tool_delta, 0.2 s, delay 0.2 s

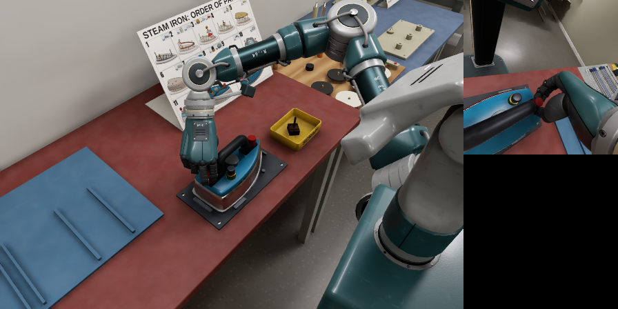R -50 601 509, 0 100 1, 2 1 -100, 12, tips 16 31 124, 23 57 124, 7 58 126, -10 43 55, -22 42 51. Base. Camera 707, 0 72 69, 100 0 0

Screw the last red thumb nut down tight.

R500500500500500500513t500495500i500508501m500509500r500498505l500499504 B500500500
